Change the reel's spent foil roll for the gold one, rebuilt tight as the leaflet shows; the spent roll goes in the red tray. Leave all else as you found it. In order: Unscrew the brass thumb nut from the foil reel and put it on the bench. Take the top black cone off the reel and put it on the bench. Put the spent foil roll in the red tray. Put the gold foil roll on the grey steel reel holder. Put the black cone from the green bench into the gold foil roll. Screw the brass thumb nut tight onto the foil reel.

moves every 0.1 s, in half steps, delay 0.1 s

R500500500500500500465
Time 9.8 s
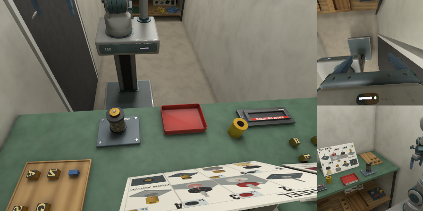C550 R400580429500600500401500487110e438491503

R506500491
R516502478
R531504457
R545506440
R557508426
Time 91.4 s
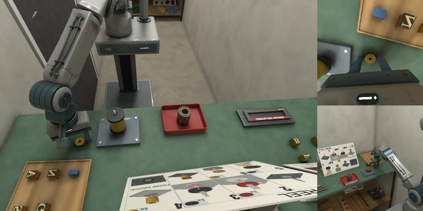C550 R438638319500600500408500461042e456552401

R500500500
hold
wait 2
R500482500500488500500
R499460498500474500500
R500428500500456500500
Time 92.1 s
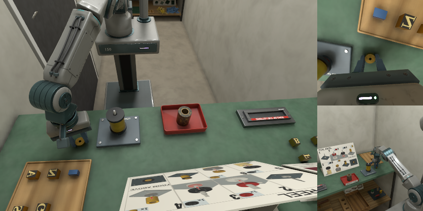C550 R438635319500600500410500456030e456550401

R501406502500442500500
R504392502500430500500
R507392502500424500500
R523406508500414500500
R540420518500402500500e511456524
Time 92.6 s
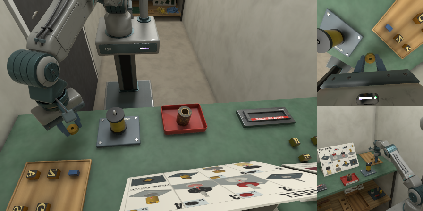C550 R439614319500600500442500419030e453541405

R553444525500392500500e519454526
R559464526500388500500
R567482527500386500500
R575490531500386500500
R583496531500388500500
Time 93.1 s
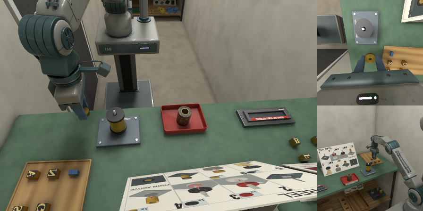C550 R454601325500600500540500408030e457528413

R579498529500394500500
R558502522500414500500
R539506516500436500500
R520512507500458500500
R511516504502474499500
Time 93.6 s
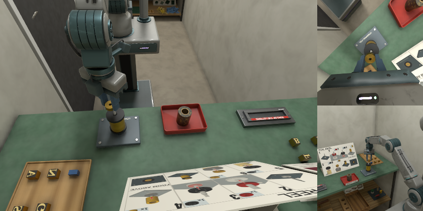C550 R468601331500600500591500458030e459524417

R502514503502486499500
R500510500500494500500
hold
hold
R500500500500500500500
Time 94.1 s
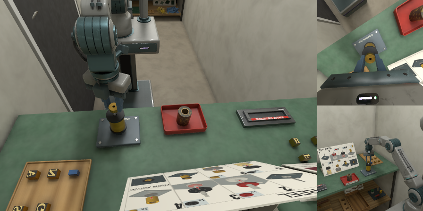C550 R470604331500600500595500470030e459525416

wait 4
R498504501
R497508500
R497508500
R500508500e507502500
R501506502
